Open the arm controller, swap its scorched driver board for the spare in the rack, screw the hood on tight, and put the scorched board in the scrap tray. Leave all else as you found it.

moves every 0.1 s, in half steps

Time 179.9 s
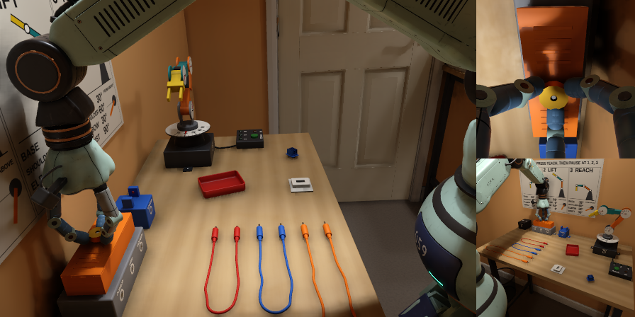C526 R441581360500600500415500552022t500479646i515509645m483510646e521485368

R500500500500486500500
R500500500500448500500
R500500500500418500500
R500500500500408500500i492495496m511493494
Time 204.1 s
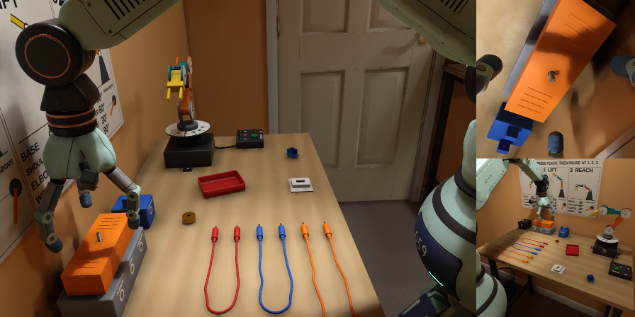C526 R439578361493600501400493501108t500438647i554531647m446531647e523481368

R493522492
R497510497500500502500
R500504500
hold
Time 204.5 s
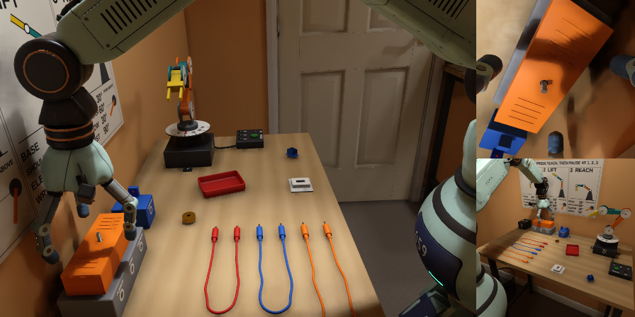C526 R438581360492600500400492501108t500438647i554531647m446531647e522483368

hold
R498504500
R498510500
R500518500
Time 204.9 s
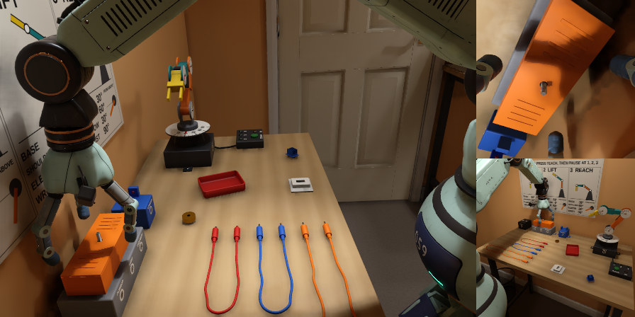C526 R438582360492600500400492501108t500438647i554531647m446531647e522483368

R500520500
R500520500
R500518500
R500516500
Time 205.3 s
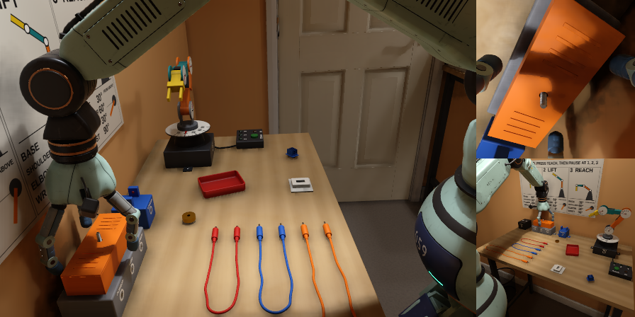C526 R438586360492600500400492501108t500438647i554531647m446531647e521485367

R500512500
R500508500
hold
hold
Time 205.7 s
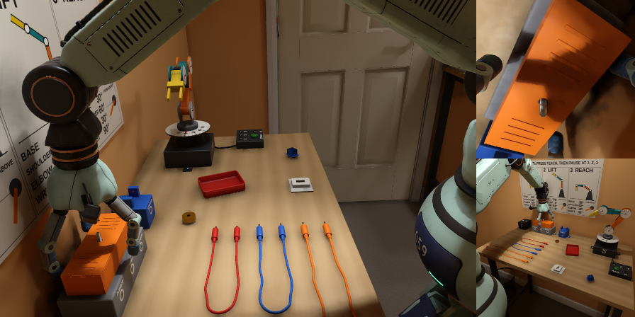C526 R438588360492600500400492501108t500438647i554531647m446531647e520486367

hold
Rt500507500i491495500m505497500
hold
Ri496498500
Rt500501500i497498500m505497500
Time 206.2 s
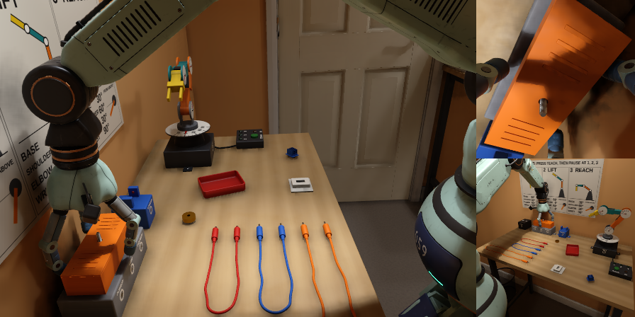C526 R438588360492600500400492501094t500445647i547527647m451528646e520486367

hold
Rt500501500
Rt500503500
Rt500499500i499499500m502499500
Rt500504500i493496500m508495500
Rt500502500i500500499m501500500
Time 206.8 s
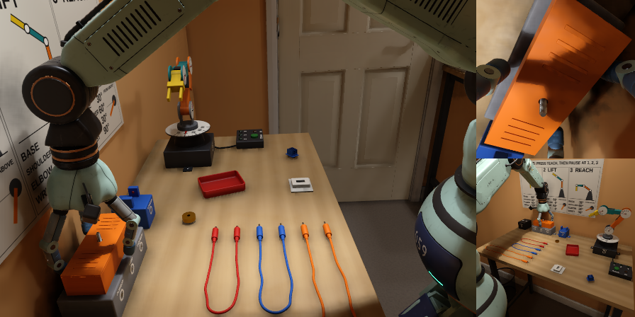C526 R438588360492600500400492501087t500446647i544525647m456525646e520486367

Rt500506500i494497500m505497500
Ri496498500m504498500
Rt500510500
Rt500505500i496497500m504497500
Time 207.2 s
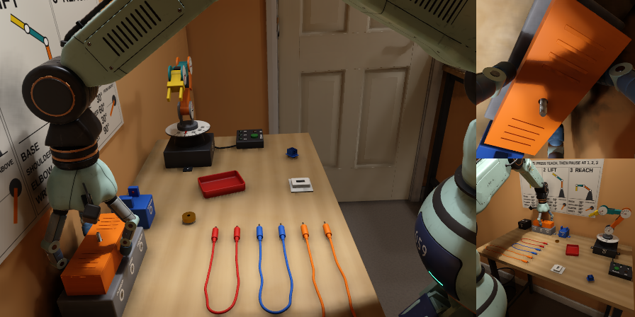C526 R438588360492600500400492501076t500452647i539523647m461523647e520486367

Rt500501500i498498500m502498500
Rt500507499i489493498m510493498
Rt500514497i482489495m518489495
Rt500518496i479487493m521487493
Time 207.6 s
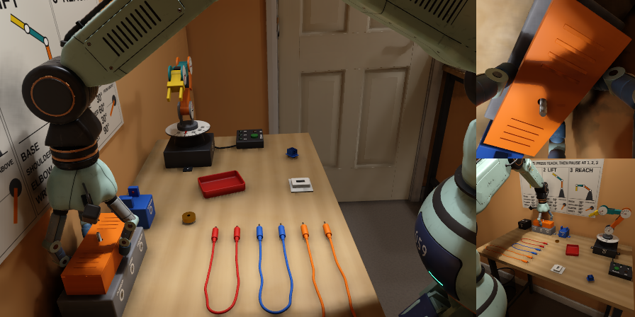C526 R438588360492600500400492501067t500453647i532521646m467521646e520486367

Rt500519496i486489495m515489495
R502500502t500520496i487488495m514488495
Rt500517497i491490497m509490497
R500500500t500515498i493491499m506491499
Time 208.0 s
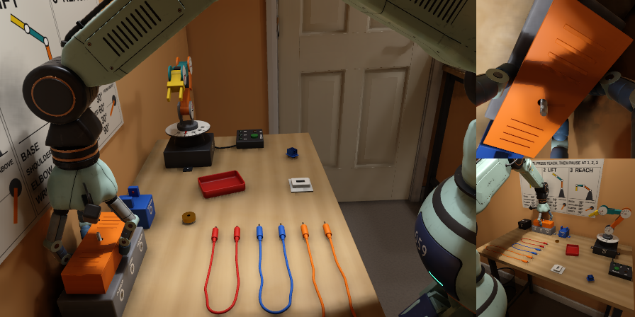C526 R438588360492600500400492501059t500454646i526521645m474521644e520486367

Rt500512498i496493499m503493499
Rt500510499i499494500m501494500
Rt500508499i501495500m498495500
Rt500512499i497493499m503493499
Rt500518497i489488496m511488496
R498500500t500521496i486487494m514487494
Rm513487494
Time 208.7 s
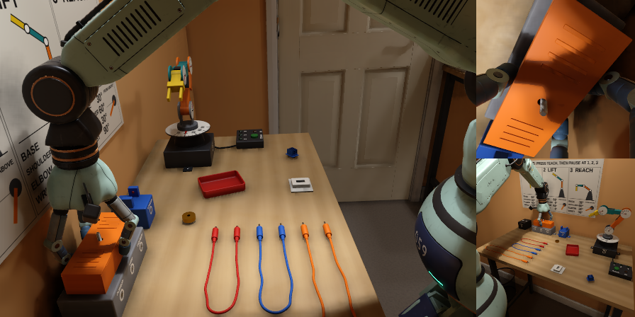C526 R438588360492600500400492501059t500454647i526521646m474521645e520486367

Ri487487494
R498496502i491487495m509488495
R498492502500500502500
R500488500
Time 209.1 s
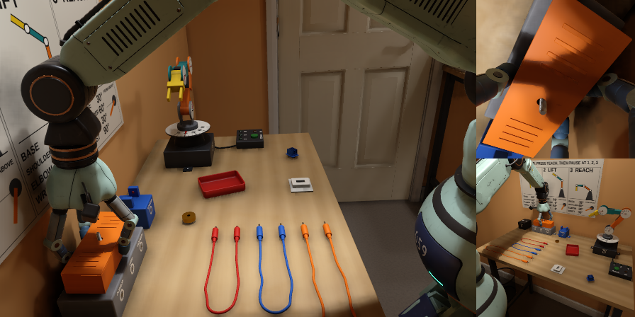C526 R438588360492600500400492501056t500454647i524520645m477520644e520486368

R500486500
R500486500
R500482500m508487496
R500478500
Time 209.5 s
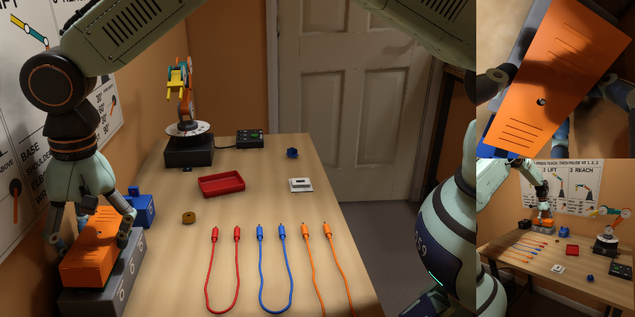C526 R438584360491600500400491501056t500454647i524520645m477520644e521484368

R500474500
R500472500i490488495m510488495
R500472500
R500470500
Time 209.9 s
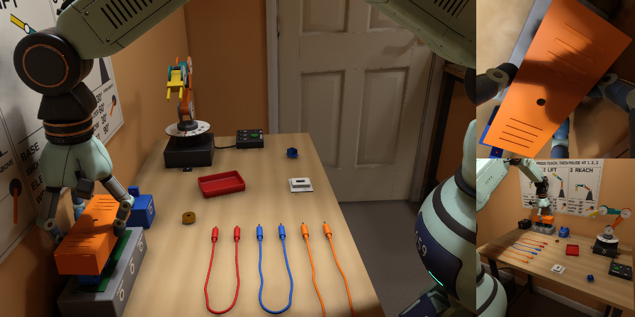C526 R438579360491600500400491501056t500454647i524520644m477520644e523482368

R500470500
R500476500
R500482500
R500486500
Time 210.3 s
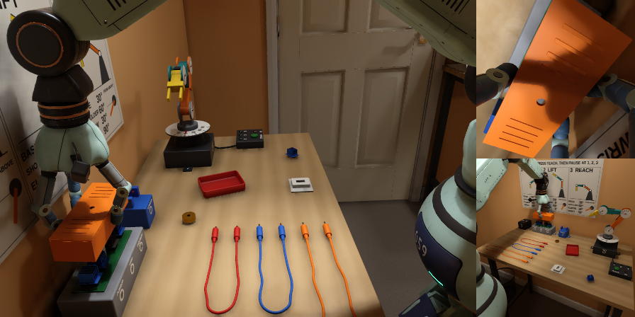C526 R438573360491600500400491501056t500454647i523520644m477520644e524480368

R500492500
hold
hold
R510498500
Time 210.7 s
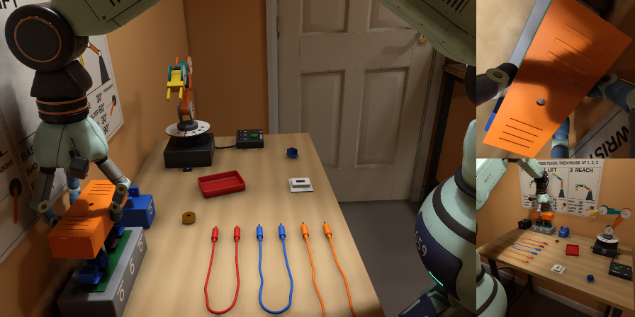C526 R438572360491600500400491501056t500454647i523520644m477520644e525480368

R520498500
R537496500
R549498498
R560506494
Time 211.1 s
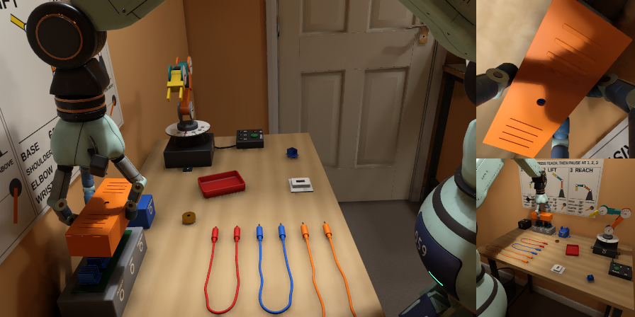C526 R444572360491600500400491501056t500454647i523520644m477520644e530473368

R565516493
R562528495
R556540497498500498500
R541552499
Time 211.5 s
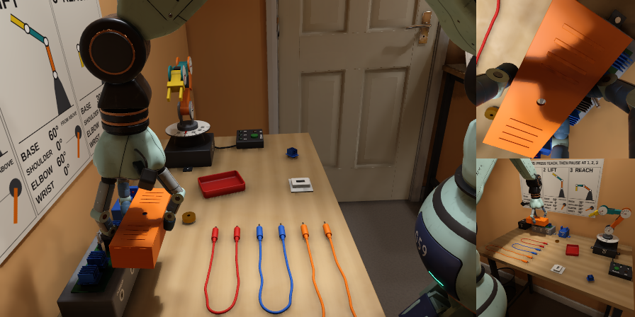C526 R459578359491600500400491501055t500454647i523520644m477520644e536467368

R529560500500500498500
R516562499
R509558498
R504550499
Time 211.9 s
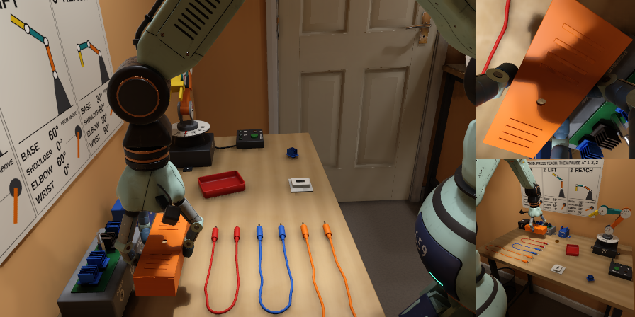C526 R463591359492600500400492501055t500454647i523520644m477520644e532470367

R502542500
R502528500
R502518500
hold
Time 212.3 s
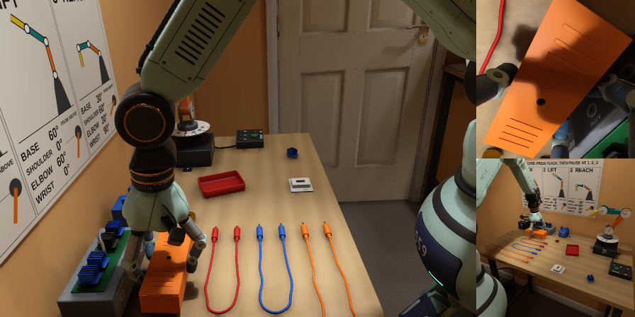C526 R464598359492600500400492501055t500454647i523520644m477520644e529474367

R500502500
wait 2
R500502500
R500504500
R500506500
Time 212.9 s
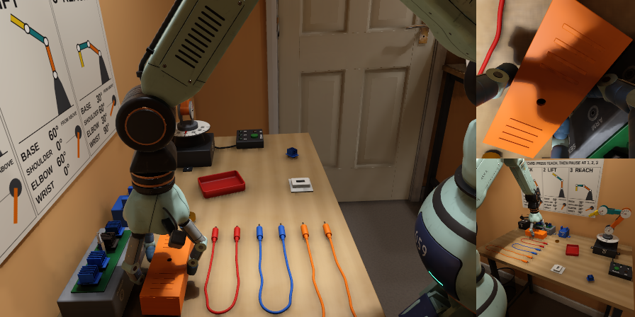C526 R464599359492600500400492501055t500454647i523520644m477520644e529474367

R500506500
R500506500
R500504500
R500504500
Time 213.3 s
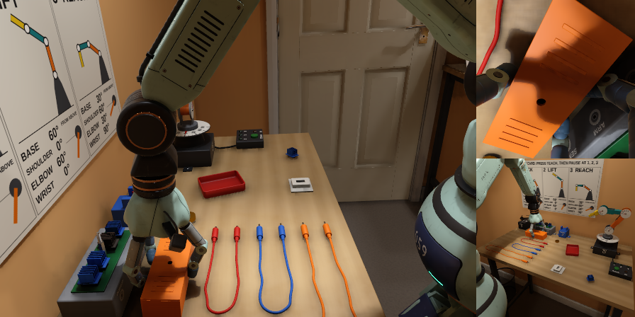C526 R464600359492600500400492501055t500454647i523520644m477520644e528475367

R500504500
hold
R500504502
hold
R500500500i491487495m509487496
hold
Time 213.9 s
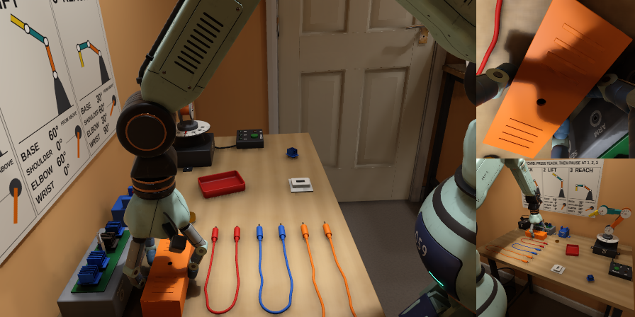C526 R464601359492600500400492501055t500454647i523520644m477520644e528475367

R500500500
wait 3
Ri489490496m510490496
Rt500516497i496494498m504494498
Rt500506499i508501501m492501501
Rt500499500i516505502m483505502
Rt500498500i518505502m482505502
Rt500498500i517504502m483504502
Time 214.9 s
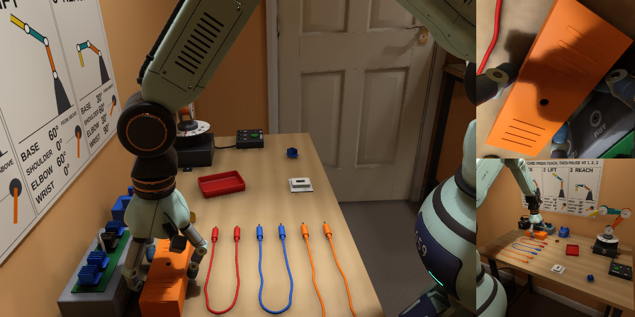C526 R464601359492600500400492501072t500453647i535525646m465525646e528475367

Rt500498500i510500501m490500501
Rt500499500i503499500m497499500
Rt500493500i504501500m496501500
Rt500492500i505503500m495503500
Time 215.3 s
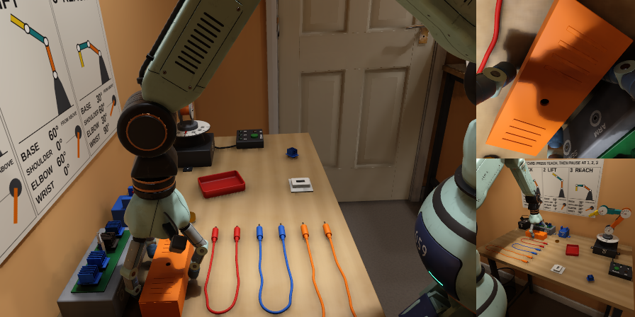C526 R464601359492600500400492501085t500450647i544525647m456525647e528475367

R500498500
hold
hold
R500494500
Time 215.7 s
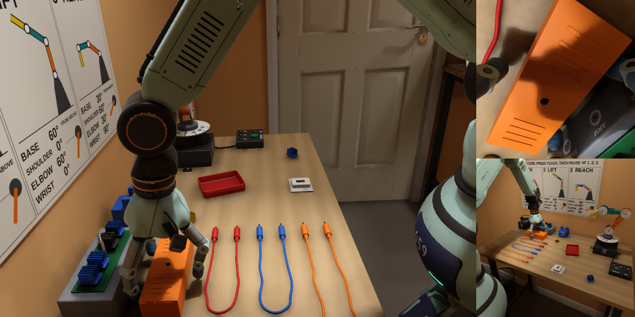C526 R464600359492600500400492501096t500444647i549528647m451528647e528475367

R500486498
R500474498
R500466500
R500460500
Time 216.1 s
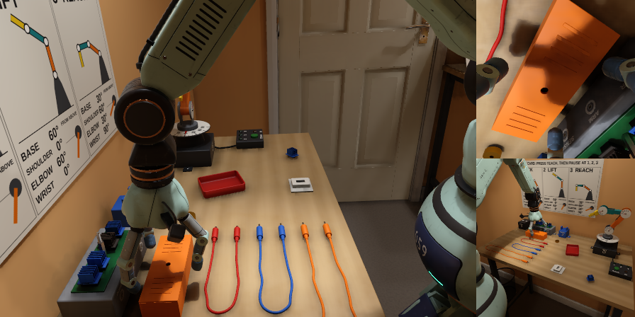C526 R464595359492600500400492501096t500444647i549528647m451528647e531472367

R498458500
R500472500
R500490500
hold
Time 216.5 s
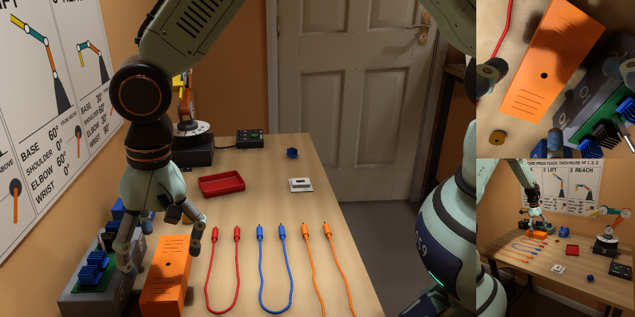C526 R464589359492600500400492501096t500444647i549528647m451528647e533469367

hold
R500492500
R498482502t500507500i496498500m505498500
R495470503t500513500i490495500m510495500
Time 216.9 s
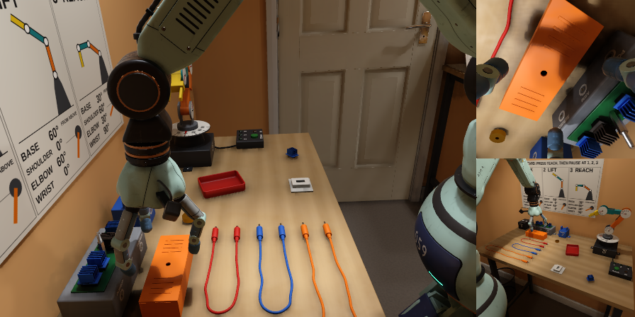C526 R463588359492600500400492501096t500444647i549528647m451528647e534469368

R491460506m510495500
R477454512t500511500i490494500m510494500
R464454517t500510500i490494500m510494500
R451466518t500502499i497498499m503498499
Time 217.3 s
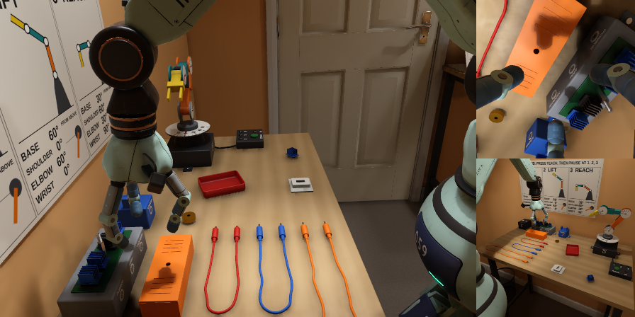C526 R460579360492600500400492501070t500459647i538522647m463522647e535467369

R443480519t500508498i489494497m511494497
R439490518t500502499i497498499m503498499
R437498515t500509499i490494498m510494498
R442512514t500500501i500500501m499500501
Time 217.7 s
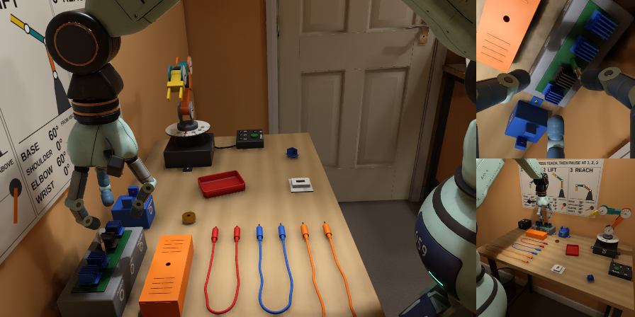C526 R445575365493600500400493501051t500466645i529517645m471517645e528475370

R453524510t500504500i494496499m506496499
R471530504t500497501i503502501m496502501
R489532502i503502501m497502501
R498526500
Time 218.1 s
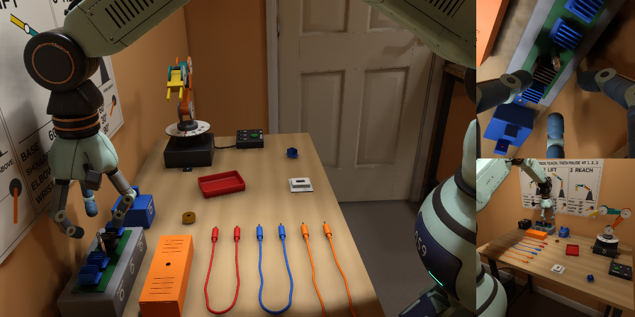C526 R438580366493600500400493501048t500467646i527516646m473516645e522483371

R500516500
R500508500
hold
hold
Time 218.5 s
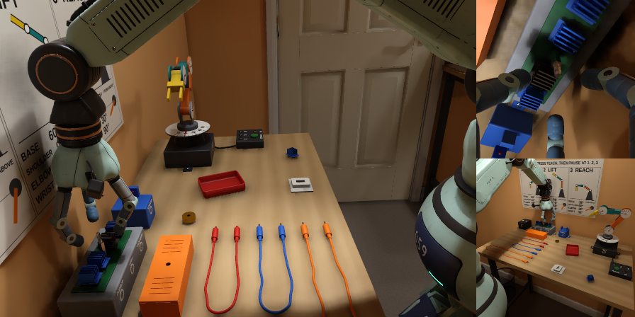C526 R438583366492600500400492501053t500465646i530517647m470517646e522483370

hold
R500502500
R498506498
R498508498
R500510500
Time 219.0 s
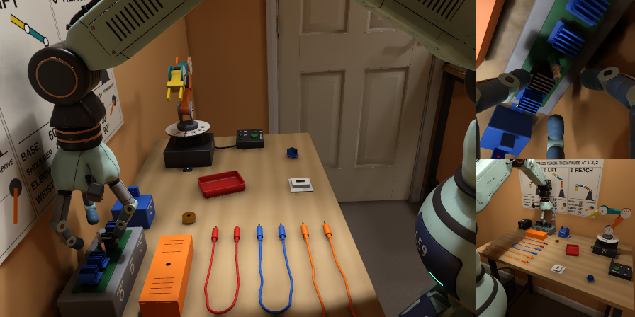C526 R438584366492600500400492501053t500465646i530517647m470517646e521484370

R500512500
R500512500
R500510500
R500510500
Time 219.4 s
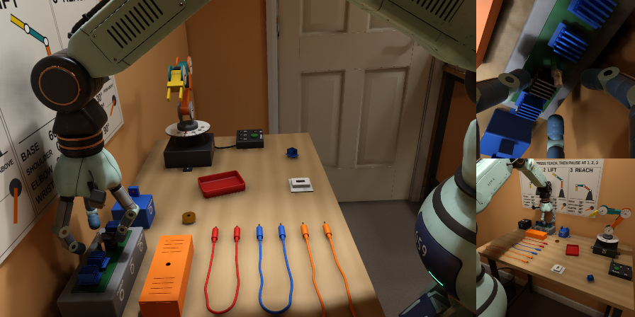C526 R438587366492600500400492501053t500465646i530517647m470517646e521485370

R500508500
R500506500
hold
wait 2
R500498500
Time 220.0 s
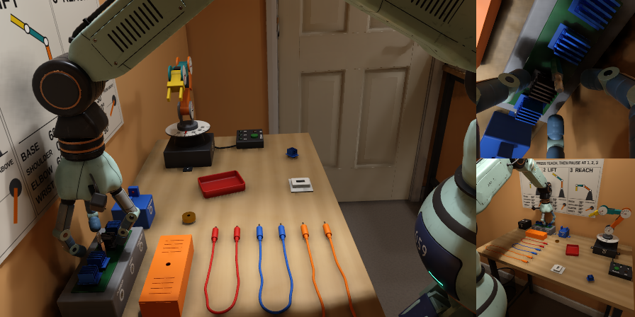C526 R438588366492600500400492501053t500465646i530517647m470517646e520486370

Rt500505500i495497500m505497500
Rt500511500i490494500m510494500
R502500500t500511500i490494500m510494500
Rt500499500i490494500m510494500
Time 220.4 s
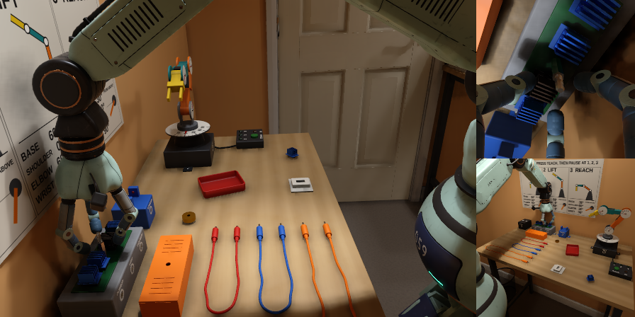C526 R438588366492600500400492501041t500471647i524514647m476514647e520485370

Ri489494500m510494500
Rt500503499i494497500m506497500
Rt500509499i498499498m502499498
Rt500513497i495497496m505497496
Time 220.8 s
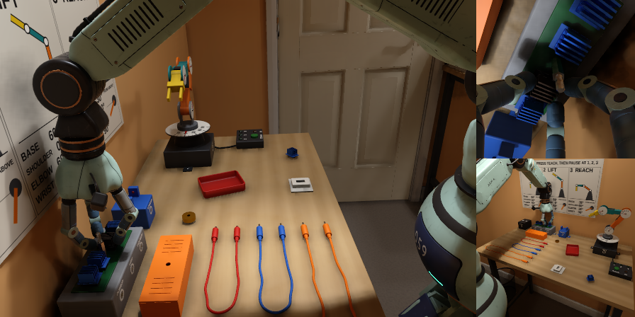C526 R438588366492600500400492501026t500471647i514508647m485508647e520485370

Rt500512497i495497496m505497496
Rt500511496i495497497m505497497
hold
Rm503498499
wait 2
R498498500t500516494i490493495m509494495
R502498500t500523490i482489488m517490488
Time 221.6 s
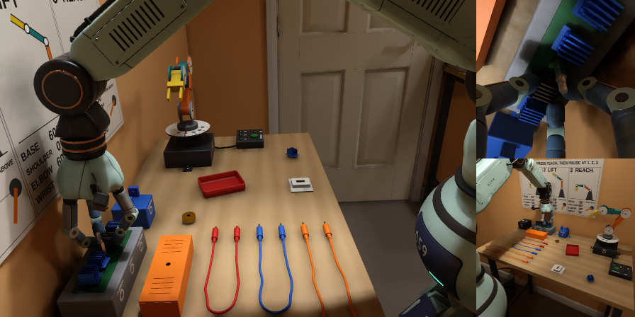C526 R439588366493600500400493501019t500474647i512508644m488507644e521485370

Rt500524489i481488487m518489487
Rt500524489i482486487m518488487
R498498500i488486490m516487488
Rt500524488i490486490m516486488
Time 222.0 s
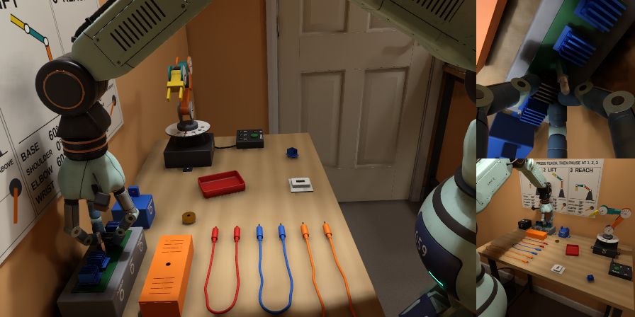C526 R439588366492600500400492501015t500476647i506508642m491508643e521485370

Rt500524489i490486491
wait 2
R498498498t500513495i494493496m508492495
Rt500501500i499500500m501500500
R497498497t500498500i502501500m498501500
R497500497t500496500i503502500m497502500
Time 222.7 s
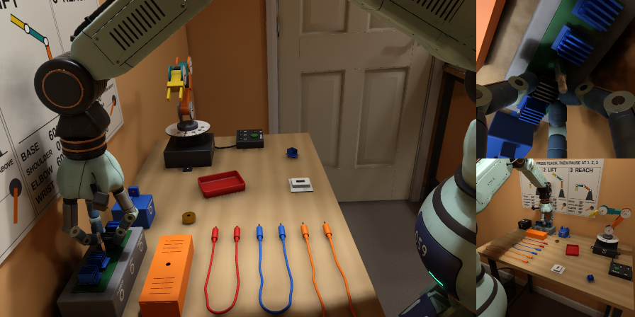C526 R439588366492600500400492501019t500472648i507509643m490508644e521485370

R498502500500500498500t500491499i515507501m487507501
R498504500499500494500t500491499i517507503m485507502
R498504500499500494500t500495499i515505503m487506502
R500504500501500496500t500502500i509503502
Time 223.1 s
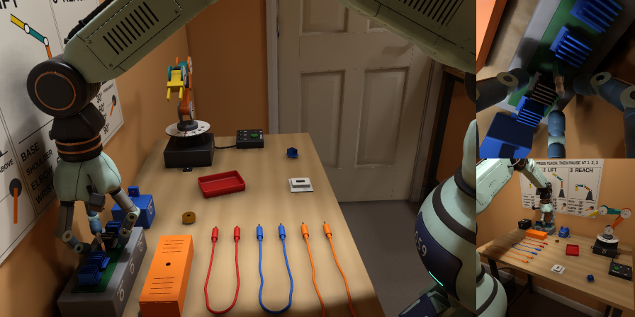C526 R439588366496600500400496501045t500464646i523515645m476515645e519487370

R500500500500500498500i505501501m496501501
hold
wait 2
R502502500
R502502502t500505500i497498501m503498501
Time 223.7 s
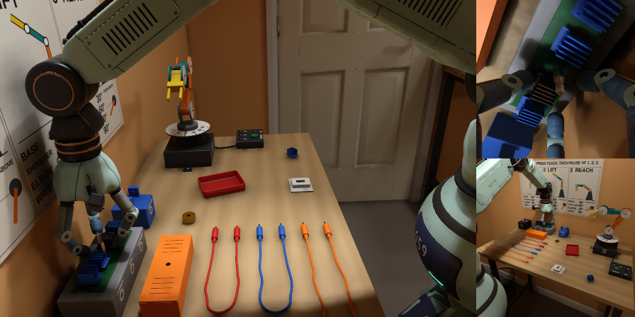C526 R439589366496600500400496501047t500468647i527516646m473516646e519488370

R500502502
Rt500505500i496498500m504498500
Rt500500499i495497500m505497500
Rt500503499i497498499m503498499
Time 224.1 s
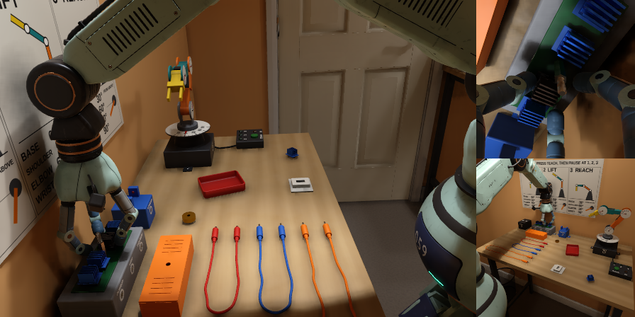C526 R439589366496600500400496501039t500471647i523513647m477513647e519488370

Rt500507498i494496497m507496497
Rm505497497
Rt500507498i495497498m505497498
Rt500507498i496498499m504498499
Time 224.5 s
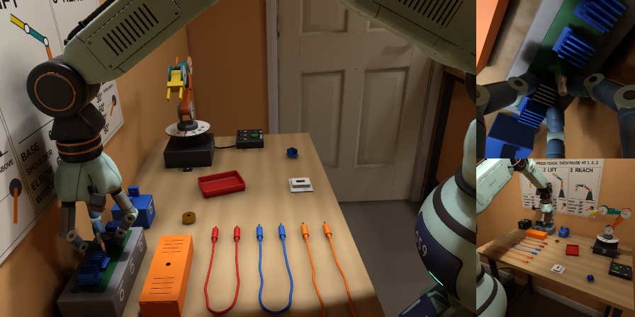C526 R439589366497600500400497501028t500474646i517510644m483510644e519488370

Rt500508498i495498499m504498499
Rt500509497i495497498m505497498
Rt500510497i495497498m505497498
Rt500511497i494496498m505497498
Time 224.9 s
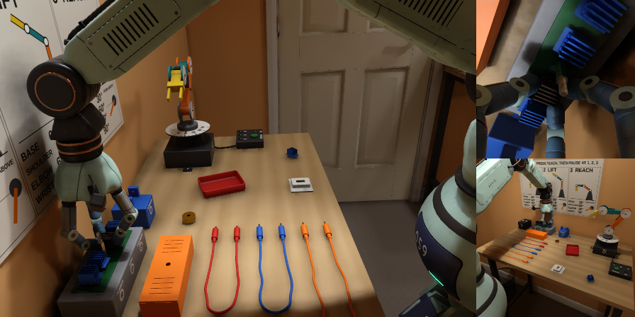C526 R439589366497600500400497501021t500475646i514508643m487508643e519488370

R500500500t500512496i493496497m505497498
Rt500513495i492495496m506496497
R500502500t500514495i491493495m508495496
Rt500514494i490492494m509494495
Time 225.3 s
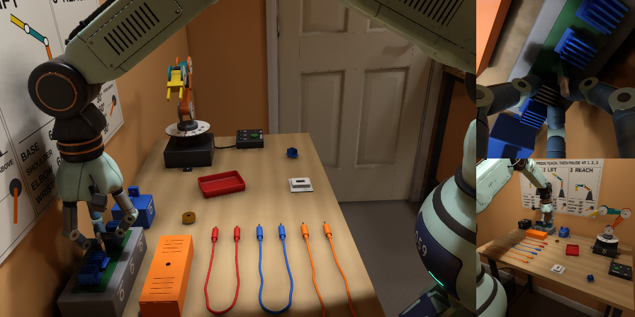C526 R440589366497600500400497501019t500477646i512509643m488508643e519487370

Rt500515494m510493495
Ri490491494
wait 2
R500500500
R500498500
R500496500t500512495i493492496m507494496
R500494500t500510496i496493497m504496497
R500494500t500511496i495493496m505495497
R500492500t500512495i492492495m507494496
R500490500t500514494i491491494m509493495
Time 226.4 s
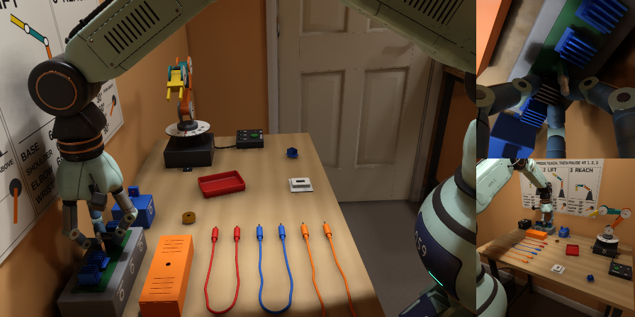C526 R440588366497600500400497501019t500477647i513509644m488508644e520487370

R500488500t500515493i490490493m510493494
R500486500
R500486500
R500488500
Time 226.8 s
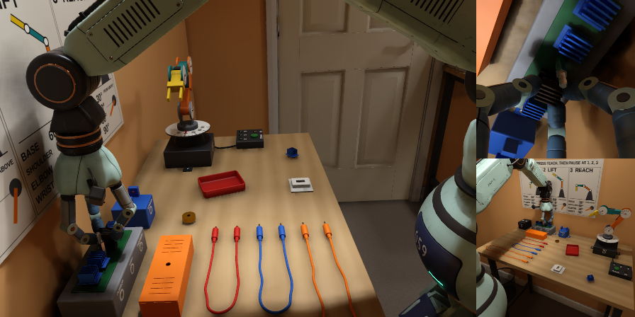C526 R439586366496600500400496501018t500477646i513508644m489508643e520486370

R502496500t500512495i493492495m506494496
R500496500t500510496i496493497m503496498
R500496500
Rm503495498
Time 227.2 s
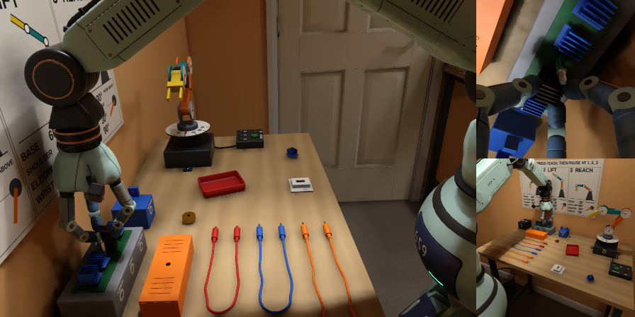C526 R439585366496600500400496501019t500477646i513509644m489508643e520485370

Ri494493496
R500500500
hold
R500498500
R502488500
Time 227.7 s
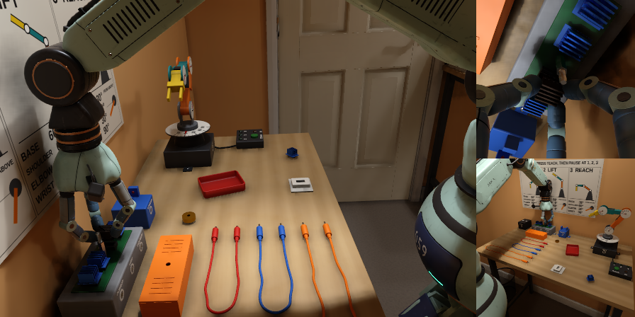C526 R439585366496600500400496501019t500477646i513509644m488508644e520485370

R504476501
R511464506
R523456517
R542466531
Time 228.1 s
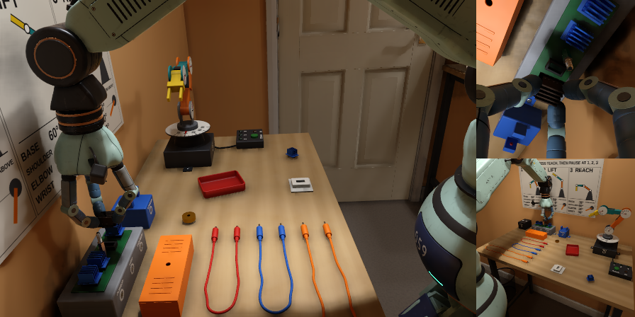C526 R442577368496600500400496501019t500477646i513509644m488508644e524480371

R559480541500502500500
R568494545500508498500
R570504547500514498500t500512495i493491495m505494496
R568510545500518500500t500513494i491490494m507493495
